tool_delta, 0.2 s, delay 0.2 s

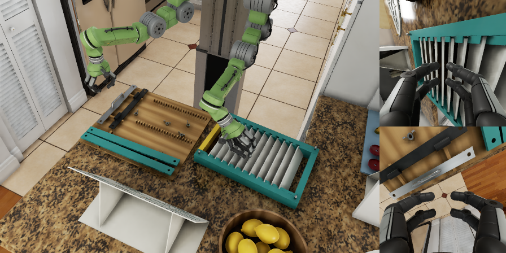R -365 939 1132, 0 100 0, -78 0 -62, 27, tips 18 -21 130, 18 22 131, -18 22 131, -18 -21 131. L 261 973 806, 61 71 -35, -60 71 37, 12, tips 19 14 146, 18 -14 146, -18 -13 147, -18 13 147. Base. Camera 1053, 2 72 69, 100 -3 0

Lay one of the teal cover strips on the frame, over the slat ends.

R499500500500500500499t500500500i500500500m500500500r500500500 L514511445491497481528t500515500i500485500m500485500r500515500 B500500500
